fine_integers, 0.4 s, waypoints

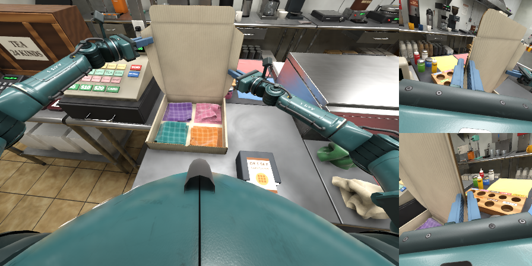R 674 -143 205, 82 58 -1, 58 -82 0, 9. L 705 197 314, 69 -72 0, -72 -69 0, 8. Base. Head 0 52. Camera 104 0 498, 62 0 -79, 0 -100 0
67441,-14277,20466,-18848,-6000,-18614,913,70523,19722,31430,17415,-7483,17498,847,0,0,0,6,9078

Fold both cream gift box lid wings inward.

67192,-13772,20565,-19706,-4740,-19588,840,70178,19354,31321,18422,-6322,18507,823,-63,0,0,-23,9061
